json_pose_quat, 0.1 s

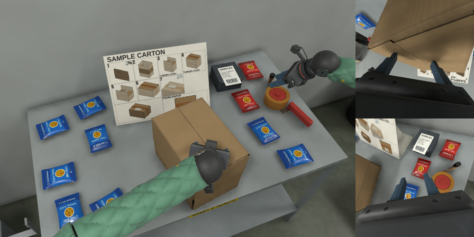R 876 -310 227, 54 34 -77, 51 -86 -2, 45. L 685 69 249, 57 -43 -70, 60 80 1, 87. Base. Camera 240 385 1110, 55 -25 -80, -39 -92 2
{"right": {"position": [0.876, -0.310, 0.227], "rotation": [0.099, -0.909, -0.245, -0.321], "gripper": 0.045}, "left": {"position": [0.685, 0.069, 0.249], "rotation": [0.368, 0.294, 0.874, -0.121], "gripper": 0.087}, "base": [0.000, 0.000, 0.000]}

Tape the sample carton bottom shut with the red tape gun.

{"right": {"position": [0.866, -0.349, 0.208], "rotation": [0.073, -0.926, -0.187, -0.320]}, "left": {"position": [0.685, 0.068, 0.244], "rotation": [0.365, 0.295, 0.875, -0.118], "gripper": 0.088}}
